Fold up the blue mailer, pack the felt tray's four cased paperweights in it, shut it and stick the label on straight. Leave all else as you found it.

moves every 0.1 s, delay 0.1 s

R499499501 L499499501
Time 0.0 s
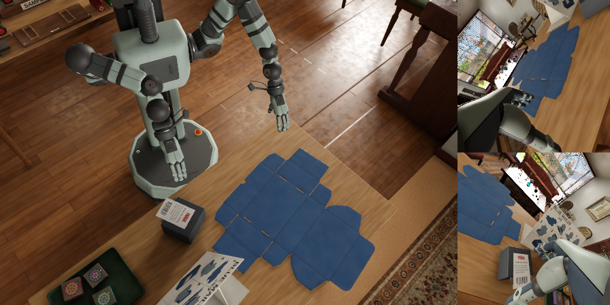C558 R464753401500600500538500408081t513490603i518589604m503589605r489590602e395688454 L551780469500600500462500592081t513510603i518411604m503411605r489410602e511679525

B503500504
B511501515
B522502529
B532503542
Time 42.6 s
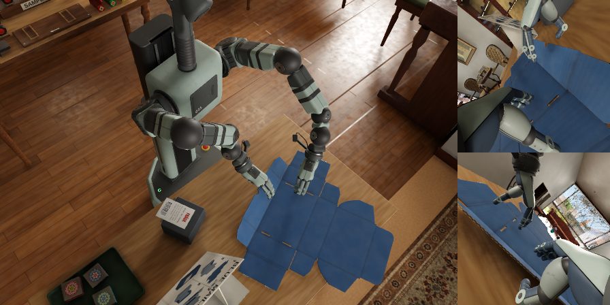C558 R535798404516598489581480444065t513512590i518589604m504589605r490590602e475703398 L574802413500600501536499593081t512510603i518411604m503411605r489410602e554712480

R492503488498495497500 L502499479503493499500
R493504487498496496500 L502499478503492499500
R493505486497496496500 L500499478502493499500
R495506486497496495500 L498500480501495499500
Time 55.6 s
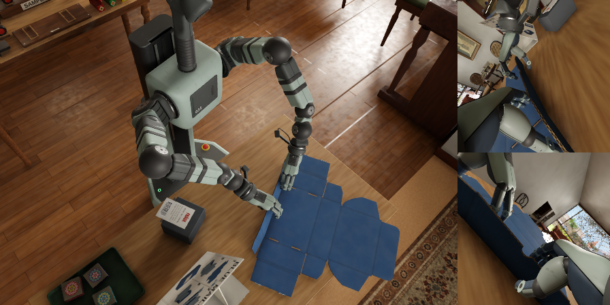C558 R542797382525596489589473464045t513512604i517567605m504571605r490571602e453713381 L560799417500600500529500596081t512510603i518411604m503410605r489410602e543701480

Ri500495500m500495500r500495500
Rt500503500i500495500m500495500r500495500
Rt500503500i500495500m500495500r500495500
Rt500504500i500495500m500495500r500495500
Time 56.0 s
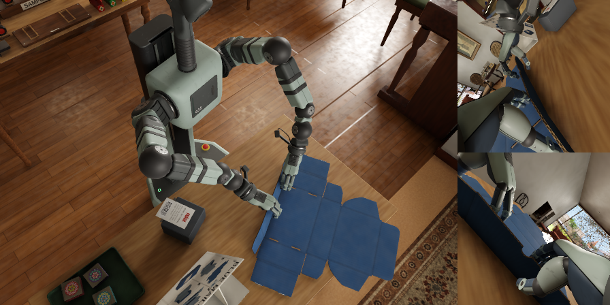C558 R542797382525596489589473464035t513515604i517560605m504565605r490565602e453713381 L560799417500600500529500596081t512510603i518411604m503410605r489410602e543701480

Ri500495500m500495500r500495500
Rt500504500i500495500m500495500r499495500
Rt500504500i500495500m500495500r499495500
Rt500504500i500495500m500495500r500495500
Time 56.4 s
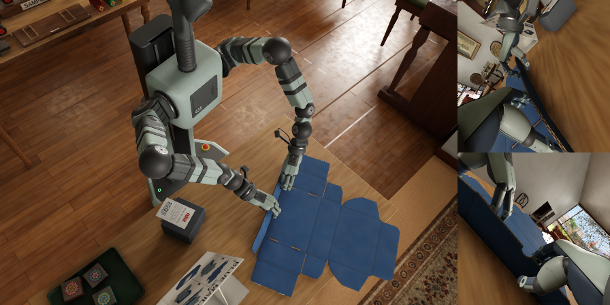C558 R542797382525596489589473464024t513519604i517554605m504559605r489559602e453713381 L560799417500600500529500596081t512510603i518411604m503410605r489410602e543701480

Rt500504500i500495500m500495500r500495500
Rt500504500i500495500m500495500r500495500
Rt499504500i500494500m500495500r500495500
Rt499504500i500494500m500495500r500495500
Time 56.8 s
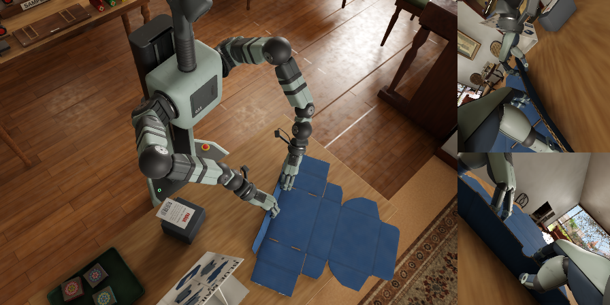C558 R542797382525596489589473464014t513524605i517548606m504553605r489552602e453713381 L560799417500600500529500596081t512510603i518411604m503410605r489410602e543701480

Rt500505500i500494500m500495500r500495500
Rt500505500m500495500r500495500
Rt500505500m500495500r500495500
Rm500495500r500495500
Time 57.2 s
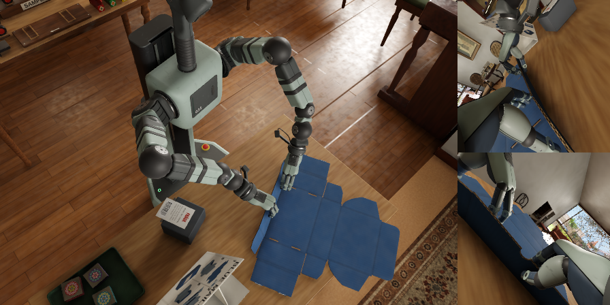C558 R542797382525596489589473464003t513529605i517542606m504547605r489546602e453713381 L560799417500600500529500596081t512510603i518411604m503410605r489410602e543701480

Rt501508498i500494498m500498499r500494500
Rt502518493i499488495m500497498r500494500
Rt503527487i498482492m500495496r501494498
Rt503527486r502494497
Rt503528486i496482490m500494497r502493497
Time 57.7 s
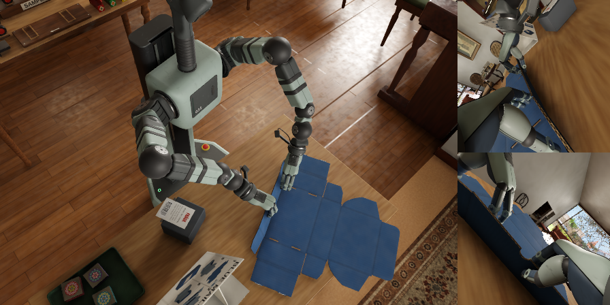C558 R542797382525596489589473464000t513531605i518540605m504542604r489541603e453713381 L560799417500600500529500596081t512510603i518411604m503410605r489410602e543701480

Ri497482491m500495498r501495497
hold
Rr501495497
R500499503500499500500 L499499503
R500499504500498500500 L497499505
R501499504500497500500 L497499507
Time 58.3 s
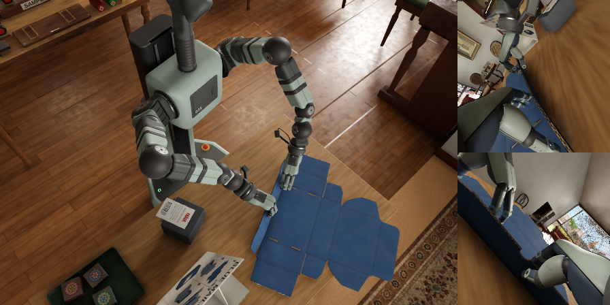C558 R542797382525596490589473464000t513531604i518540605m503541604r489541602e453713381 L559799417500600500529500596081t512510603i518411604m503410605r489410602e543701480

R501499505500496500500 L497500508500499500500
R501499505500496500500 L497500507
R501500505500496500500 L497500508
R502499506500496499500 L497499509500499500500
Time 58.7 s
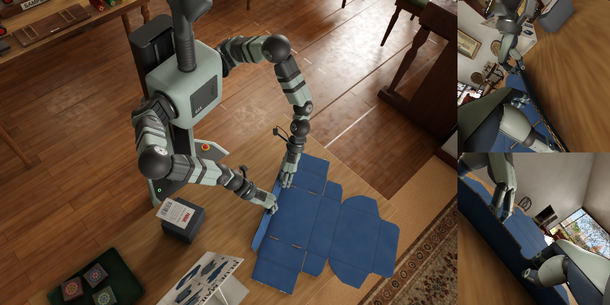C558 R542797384526596491591473469000t513531605i518540605m503541604r489540602e453713380 L558799420501600500528500596081t512510603i517411604m503410605r489410602e543700481

R502499507500495500500 L496499509
R502499508500494500500 L496500510500499500500
R503499508500494500500 L496500511500499500500i501501500
R503499509500493500500 L496499512500499500500
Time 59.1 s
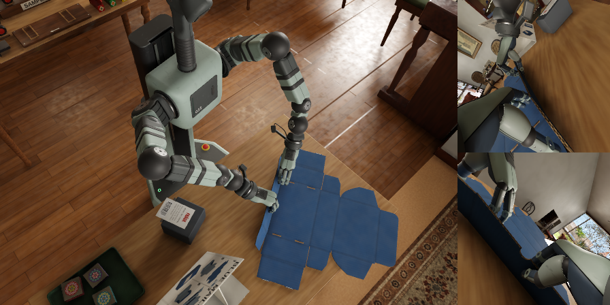C558 R543797386527596493593472476000t513530605i518540605m503541604r489540602e453714380 L557799423501600500527500596081t512510603i517410604m503410605r489410602e542698482

R504499510500492500500t503529486m501497499r501497498 L496499513500499500500i502501500
R505499511500492500500 L496500514500498500500
R505499512500491499500 L495500514i502501501
R505500512500490499500 L496500514500498500500i501502501
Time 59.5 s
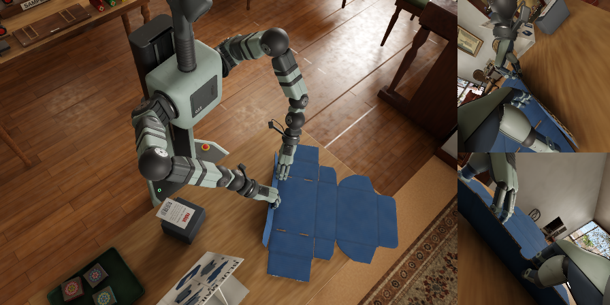C558 R545797390527596496595473486000t513531605i518540605m504541604r490540602e453714380 L556799428501600500524500597081t512510603i518411604m503410605r489410602e541695484

R506500513500490500500 L495500515500498500500i501501500
R507499514500489500500 L495499516500498500500i501501500
R508499515499489500500 L496499516500498500500
R508499515499489500500 L497499516500498500500i501501500
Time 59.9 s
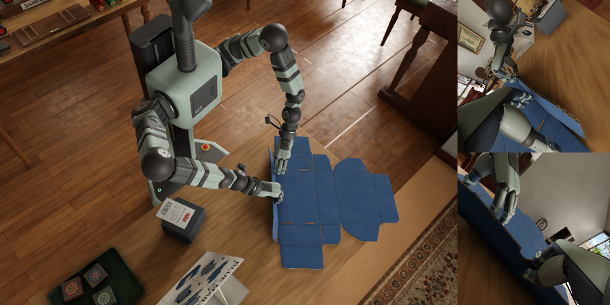C558 R548797396528596501596472501000t513531605i518540605m504541604r490541602e455715380 L554799434501600500521500598081t512510603i518412604m503410605r489410602e540693486

R509499515500488500500 L496500516500498500500i501500500
R509499515500488500500 L496500515500497500500
R509499515500489500500 L497500515i500501500
R509499516500489500500e512507501 L498499515501498500500i500502500
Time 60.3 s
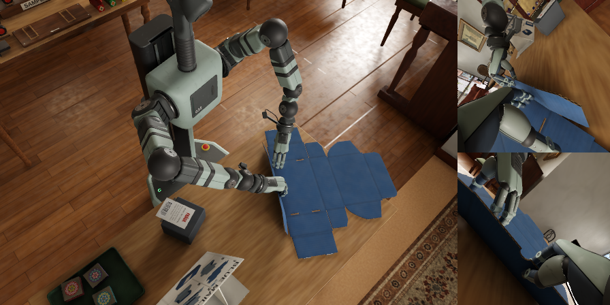C558 R552797402527596505594472518000t513531605i518540605m504541604r490541602e460716381 L552799441501600500517500599081t512510603i518412604m503410605r489410602e540691489

R510499516500489500500 L498500515500497500500i500503501
R510499515500489500500 L498500514500498500500i500504501
R510499515500489500500 L498500513500498500500i500502501
R509499515500490500500t504530485r501497499 L499499512500498500500
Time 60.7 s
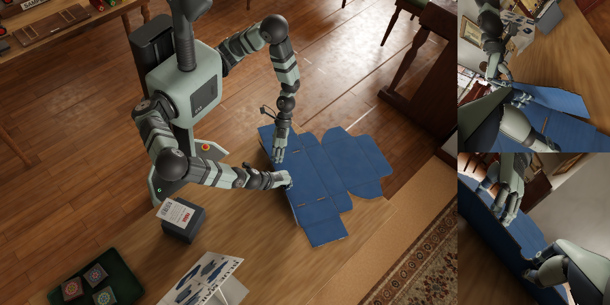C558 R556797408526596509590473534000t513531605i518540605m504541604r490541602e465718382 L552799447501600500514500599081t512510603i518415605m503410605r489410602e540689492

R509499514500491499500 L499499511500498500500i499500500
R508500513500492500500 L500499510500498500500i499501500
R508500513500492500500 L500499510i500502501
R508499512500492500500 L500500509500499500500i500496499
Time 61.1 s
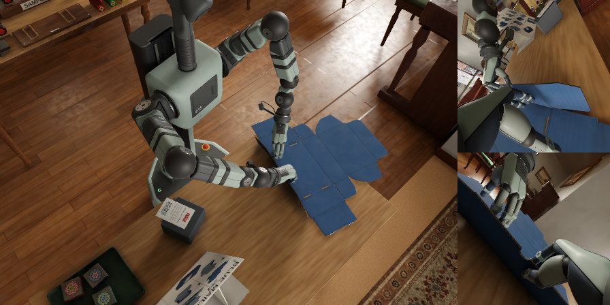C558 R560797414524596513584472546000t513531605i518540605m504541604r490541602e470719384 L552799451500600500511500599081t512510603i517417605m503410605r489410602e541688494

R507499511500493500500 L500500508500498500500i501494499
R506499510500494500500 L500500507
R505499510500494500500 L500499507500499500500i501495498
R505499509500495500500 L500499506i501496498
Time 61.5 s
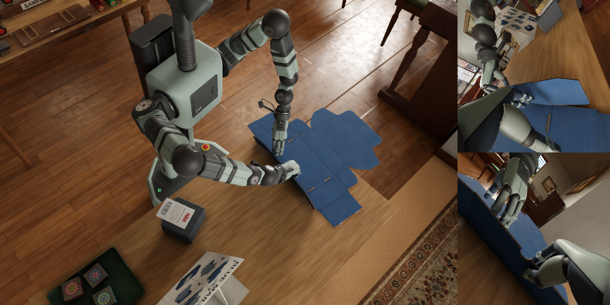C558 R564797419523596516579472555000t513531605i518540605m504541604r490541602e475720386 L552799455500600500508500600081t512510603i517413605m503410605r489410602e542688496

R504499506500496500500 L500499505500499500500
R503500506500496500500 L500500505
R503500506500497499500 L500500504i501495498
R503499506500497500500 L500500504500499500500
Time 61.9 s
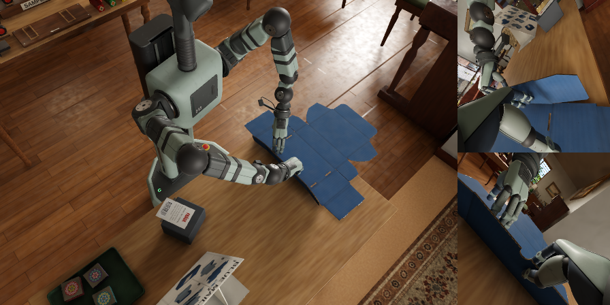C558 R566797422521596517575473561000t513531605i518540605m504541604r490541602e478721388 L552799457500600500507500600081t512510603i518413605m503410605r489410602e542687498

R503499506500497500500 L500499504
Li500495498
hold
hold
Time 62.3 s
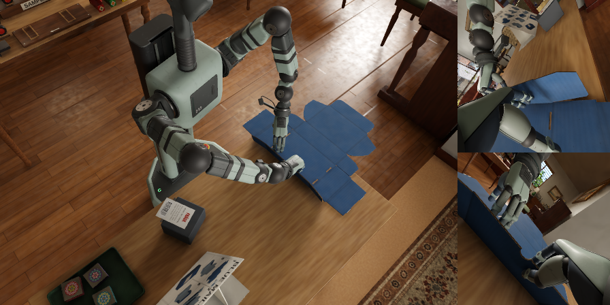C558 R567797424521596518572472564000t513531605i518540605m504541604r490541602e480722389 L553799458500600500506500600081t512510603i518411604m503410605r489410602e543687499

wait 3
R499499500
Li501497499
hold
Li501498499
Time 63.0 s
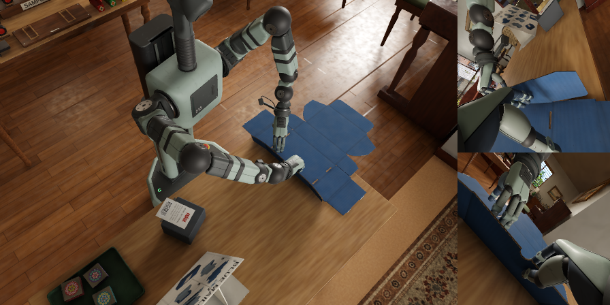C558 R567797424521596518572472564000t513531605i518540605m504541604r490541602e480722389 L553799458500600500506500600081t512510603i518409604m503410605r489410602e543687499

Rt504526488i497485493m500497498 L500500501
Rt502511496i499494497m500499499r500498499 L510497507i500499500
Rt500499500i499500500m500501500r500501500 L522493514500501500500
Ri500501500 L528492518i500503501
Rm500501500r500501500 L528494521499500500500i500503501
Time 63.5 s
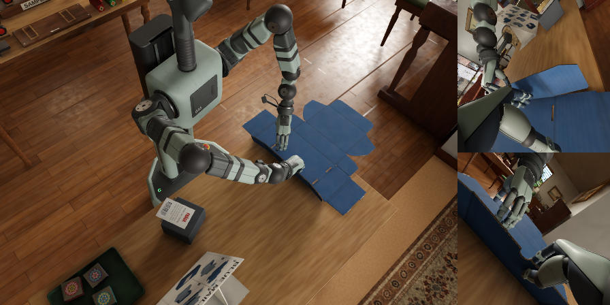C558 R567797424521596518572472563000t513530605i518541605m504542604r490542603e480722389 L558798461500600500507500600081t512510603i518408603m503410605r489410602e545687502

Rt500500499i500501500m500501500r500501500 L525496523497499500500
Rt500499499i500503501m500503500r500503500 L523497526495498500500
R497494500499500502500t500496499i500510501m500506500r500507500 L521497532494497500500
R495486500497501504500t500493500i501517500m500510501r500510500 L520497536493496500500
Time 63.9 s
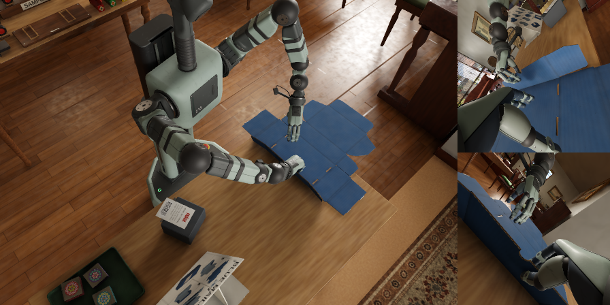C558 R567797424521596518572472563003t513527604i518541605m504544604r490543603e480722389 L569796471500600495506505600081t512510603i518414605m503410605r489410602e551688514

R493482501495501505500t500491500i500517499m500512501r500511500 L516497539493496500500
R493483501495502505500t500490500i499513499m500512500r500513500 L512498540493497500500
R495484501495502506500t500490500i499510500m500512500r500512500 L508499539493497500500
R496485502494503508500t500489500i500509500m499512500r500512500 L504500536493496500500
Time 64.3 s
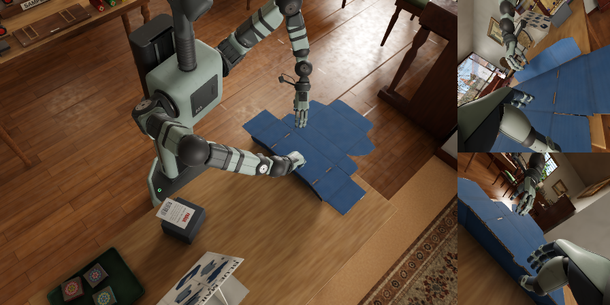C558 R565791424515598512575481563027t513518604i518559605m504557605r490556603e478714392 L577795487500599484500516599081t512510603i518413605m503410605r489410602e556691531

R496484505493504509500t500489500i500510500m499511500r500512500 L500503535492496499500e506513527
R495485510492504511500t500489500i500511500m500511500r500512500 L498506534492496499500e509517522
R494487513491504511500t500489500i500511500m500511500r500511500 L497511535491496499500
R494488515492504511500t500489500i500511500m500511500r500511499 L496515535491496499500e514529526
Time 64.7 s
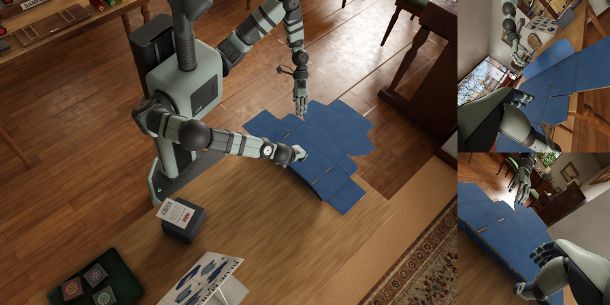C558 R563784426501600502580498560053t512505604i518571605m503571605r490572603e480705400 L578796502502596473495527596081t512510603i518413605m503410605r489410602e558696544

R494491514493504509500t500492500i500508500m500509500r500508499 L494519535491496499500
R495494510494503507500t500496500i500505500m500505500 L493522534492496499500
R495496507497502504500t501500500r500502500 L492524532492496499500
Rt500501500 L491524531493497499500
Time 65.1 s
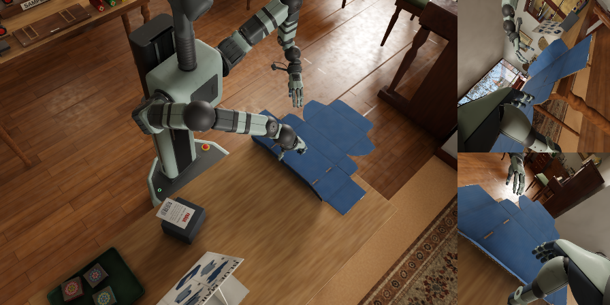C558 R561781431487599491582516555076t512494604i518583605m503583605r490583602e483699410 L577804517506591460489540591081t512510603i518413605m503410605r489410602e563710558

Rt500501500 L490523527494497499500
R499500499 L490521523494497499500
L492518519495498499500
L493515516496498500500
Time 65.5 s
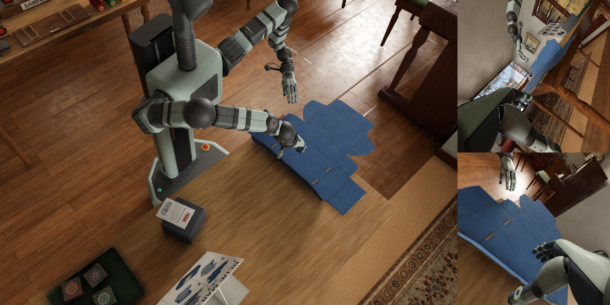C558 R560780432486599491582517554075t513495604i518583605m503583605r490583602e483698411 L573814529509587451486550586081t512510603i518413605m503410605r489410602e562725571

L495508509
L497503503
L499499500500500499500
hold
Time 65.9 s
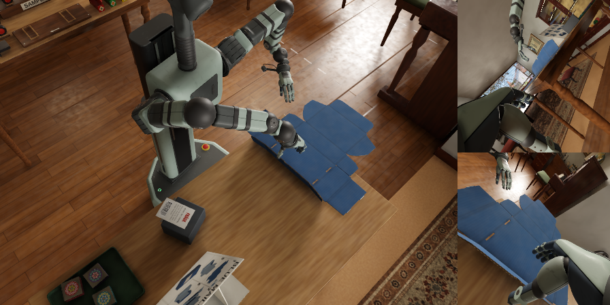C558 R560780432486599490582517554075t513495604i518583605m503583605r490583602e483698411 L571819533509585448484553583081t512510603i518413605m503410605r489410602e560732575

hold
hold
Rt500501500
Rt516510502i500507498m500504500r500501500
Rt541533495i502520492m500514499r499508499
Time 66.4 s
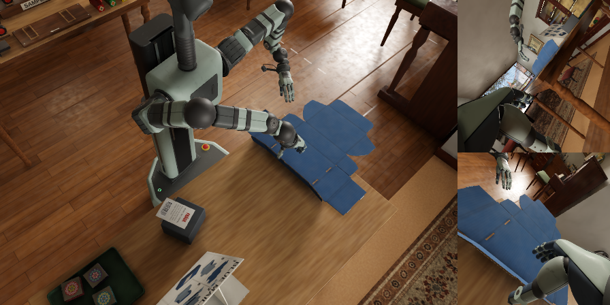C558 R560780432486599491582517554075t513496605i518583605m503583605r490583602e483698411 L572819533510585448485553583081t512510603i518412605m503410605r489410602e560732575

Rt548555480i503528484m500532491r498516496
Rt529569464i504526482m500538483r496531485
Rt495563462m500525487r497528483
Rm501511492r498518486
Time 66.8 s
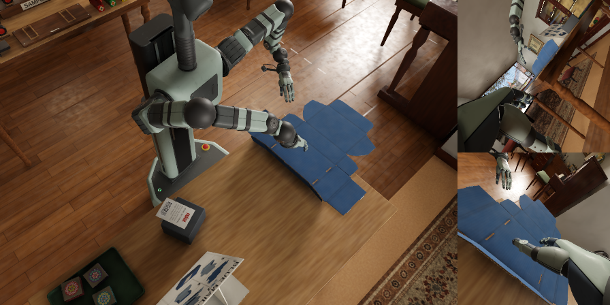C558 R560780432486599491582517554046t566558580i521614589m503620594r487609593e483698411 L572819533510585448485553583081t512510603i518412605m503410605r489410602e560732575

Rt485518489i501505495m501506494r499508492
Rt493507495
Rt497503498i500502497
Rt498501500 Lt502499501i500498499
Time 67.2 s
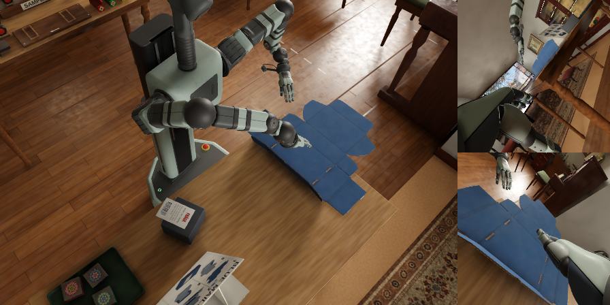C558 R560780432486599491582517554025t548587562i523620582m504628587r485621582e483698411 L572819533510585448485553583081t512510603i518412605m503410605r489410602e560732575

Lt522486502i501492497m500495499r500499500
Ri500499500 Lt545461494i502479489m500484496r499491497
Ri500499500 Lt548437478i504472481m500473490r498480490
Rt501500500i500503496 Lt523426463i504477481m500473487r497476486
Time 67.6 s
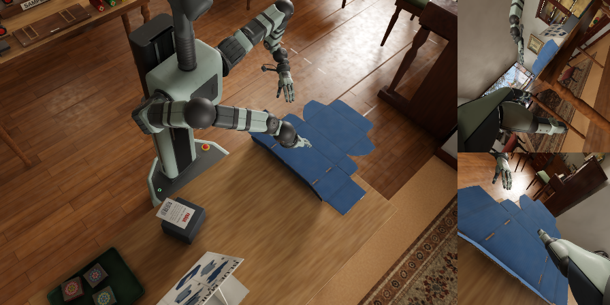C558 R560780432486599491582517554023t547587563i522617586m504628586r485621582e483698411 L572819533510585448485553583076t547487603i519399598m503399603r489404600e560732575

Lt490437464i502487488m500479486r497483488
Lr498491493
Lt486485491i500497497m500494494r499494494
Rt499501500 Lt494495498r499495494
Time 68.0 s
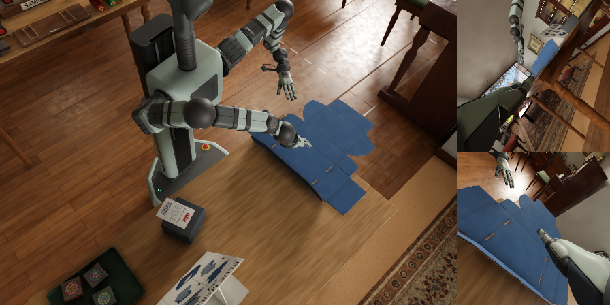C558 R560780432486599491582517554024t548587563i522618584m504628586r485621582e483698411 L572819533510585448485553583026t551416564i522381583m503373588r486382587e560732575

Ri500498502m500499501r501494506 Lt497498499
Lt497499500r500498498
Lt498499499
Ri500501499
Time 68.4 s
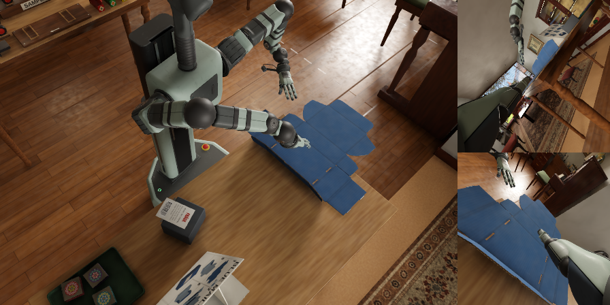C558 R560780432486599491582517554022t547587562i522615588m504628587r486616587e483698411 L572819533510585448485553583025t548414563i522379582m503372586r485378581e560732575

Lt498499500
hold
Ri500501499 Lt501500500
hold
Lt501500500
hold
Lt501500500
hold
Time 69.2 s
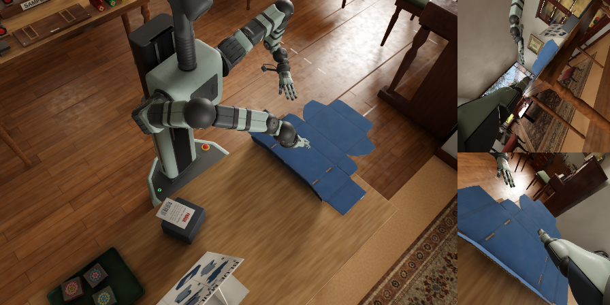C558 R560780432486599491582517554022t547587562i522615587m504628587r486615588e483698411 L572819533510585448485553583025t548413562i522379582m503372586r485378582e560732575

hold
R495504506500499501500 L498513498498499500500t499500500
R492509511499499501500 L497527496496499499500
R491512514499499501500 L498527495495498499500
R491512513499499501500 L501520493496498499500
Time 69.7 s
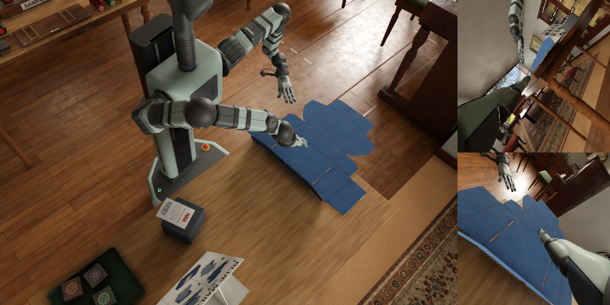C558 R559783435485598490582518555022t547587562i522615587m504628587r486615588e484698412 L571826532511583445484556581025t548413562i522379582m503372586r485378582e558739578

R490514511499499501500 L506515486497499499500t498499500
R490515509499499501500e505506500 L511510479t499499500
R491516509499499501500 L514506475t501500500
R492516508499499501500 L515503472499500500500
